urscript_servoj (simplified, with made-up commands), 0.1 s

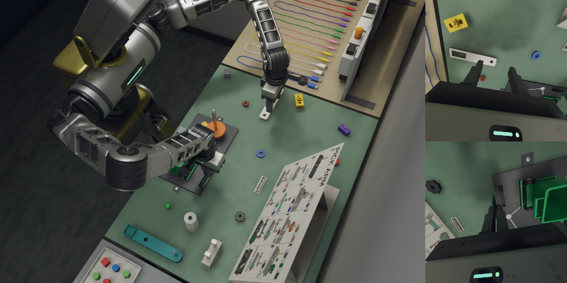R joints 112 16 -129 112 -80 53 -5, 365 -61 75, 0 0 -100, -100 -1 0, 5. L joints 104 51 -113 101 -84 77 48, 450 249 122, 0 0 -100, 1 -100 0, 56. Torso joints 400. Base. Camera 739 -546 1231, -31 43 -85, 88 48 -7
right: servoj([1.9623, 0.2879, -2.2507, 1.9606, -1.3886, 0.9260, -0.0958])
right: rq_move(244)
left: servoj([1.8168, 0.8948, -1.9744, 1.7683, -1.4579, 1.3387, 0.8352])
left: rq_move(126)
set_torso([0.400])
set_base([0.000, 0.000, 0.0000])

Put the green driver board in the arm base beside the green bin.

right: servoj([1.9398, 0.3029, -2.2582, 2.0158, -1.4536, 0.9179, -0.0294])
right: rq_move(255)
left: servoj([1.8183, 0.8935, -1.9739, 1.7675, -1.4571, 1.3408, 0.8357])
set_torso([0.399])
